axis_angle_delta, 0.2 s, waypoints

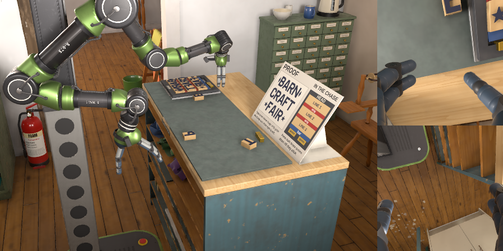R 108 -226 96, 27 -3 -96, 96 -11 27, 126, tips 0 -75 146, 12 74 147, -12 74 147. L 632 373 115, 1 0 -100, 30 95 1, 65, tips 0 42 146, 12 -40 147, -12 -41 147. Base. Camera -68 -1429 876, 25 85 -47, 96 -29 -1

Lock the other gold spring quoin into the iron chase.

right position: 0.0 0.0 0.0; index: 0.0 0.0 0.0; middle: 0.0 0.0 0.0
left position: 0.4 -7.6 0.0; rotation: -0.02 0.04 -1.00 13.5; gripper: 6.5; thumb: 0.0 0.1 0.0; index: 0.0 0.0 0.0; middle: 0.0 0.0 0.0
base: 0.0 0.0 0.0
